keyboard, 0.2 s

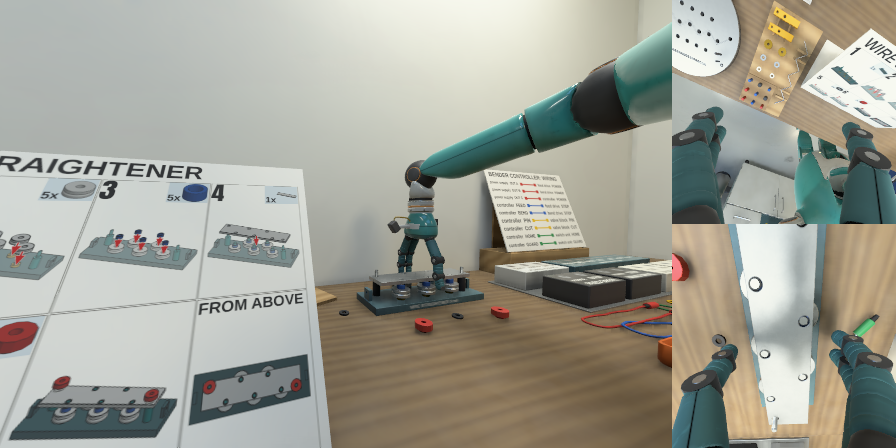R 203 140 534, 1 100 0, -31 0 95, 106, tips 0 -63 149, 12 61 150, -12 61 150. L -464 -175 8, 0 100 0, 75 0 66, 126, tips 0 75 145, 12 -74 147, -12 -74 147. Base. Head -41 2. Camera 201, 0 4 100, 100 0 0

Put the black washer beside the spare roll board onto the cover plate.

R> z20 index 0 3 0 middle 0 3 0
